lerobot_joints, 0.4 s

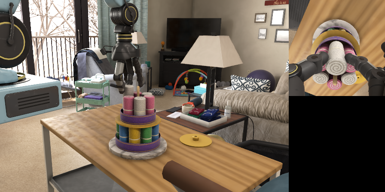R joints -9 19 -13 131 7 31 -28, 529 -18 252, 0 0 -100, 95 33 0, 31, tips 0 -29 176, 30 95 176, 0 26 178, -30 96 176. Torso joints 554. Camera -226 -736 473, 75 61 -24, 64 -77 1
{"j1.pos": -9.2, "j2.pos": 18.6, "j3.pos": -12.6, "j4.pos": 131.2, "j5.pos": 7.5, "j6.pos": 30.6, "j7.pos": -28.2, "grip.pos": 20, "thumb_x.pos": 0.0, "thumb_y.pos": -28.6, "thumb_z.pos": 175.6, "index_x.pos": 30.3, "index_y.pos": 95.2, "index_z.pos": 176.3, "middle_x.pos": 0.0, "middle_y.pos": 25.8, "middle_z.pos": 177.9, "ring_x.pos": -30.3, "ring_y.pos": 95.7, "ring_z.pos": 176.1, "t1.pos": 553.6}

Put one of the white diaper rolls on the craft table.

{"j1.pos": -9.8, "j2.pos": 16.5, "j3.pos": -13.2, "j4.pos": 130.7, "j5.pos": 6.3, "j6.pos": 33.4, "j7.pos": -27.2, "grip.pos": 11, "thumb_x.pos": 0.0, "thumb_y.pos": -20.7, "thumb_z.pos": 173.6, "index_x.pos": 30.3, "index_y.pos": 94.6, "index_z.pos": 176.5, "middle_x.pos": 0.0, "middle_y.pos": 10.8, "middle_z.pos": 172.9, "ring_x.pos": -30.3, "ring_y.pos": 95.0, "ring_z.pos": 176.4, "t1.pos": 553.6}
